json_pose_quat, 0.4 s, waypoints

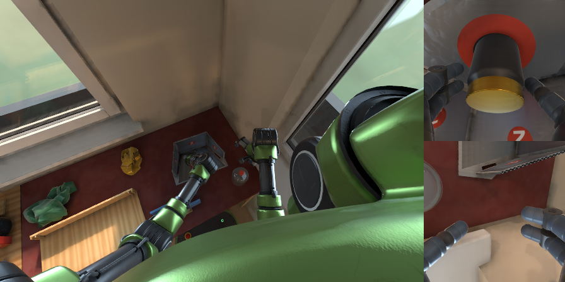R 366 -295 171, 54 14 -83, 81 17 56, 60, tips 0 -39 137, 12 38 139, -12 38 139. L 464 -97 46, 37 -23 -90, 52 86 0, 72, tips 0 45 146, 12 -44 147, -12 -44 147. Base. Camera 91 -26 967, 42 -18 -89, -38 -92 0
{"right": {"position": [0.366, -0.295, 0.171], "rotation": [0.171, 0.602, 0.744, 0.235], "gripper": 0.060, "thumb": [0.000, -0.039, 0.137], "index": [0.012, 0.038, 0.139], "middle": [-0.012, 0.038, 0.139]}, "left": {"position": [0.464, -0.097, 0.046], "rotation": [0.216, 0.262, 0.939, -0.060], "gripper": 0.072, "thumb": [0.000, 0.045, 0.146], "index": [0.012, -0.044, 0.147], "middle": [-0.012, -0.044, 0.147]}, "base": [0.000, 0.000, 0.000]}

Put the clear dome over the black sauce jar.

{"right": {"position": [0.370, -0.283, 0.173], "rotation": [0.189, 0.555, 0.786, 0.199], "gripper": 0.075, "thumb": [0.000, -0.048, 0.145], "index": [0.012, 0.047, 0.146], "middle": [-0.012, 0.047, 0.147]}, "left": {"position": [0.471, -0.077, 0.145], "rotation": [0.217, 0.257, 0.940, -0.059], "gripper": 0.080, "thumb": [0.000, 0.050, 0.146], "index": [0.012, -0.048, 0.147], "middle": [-0.012, -0.049, 0.147]}}
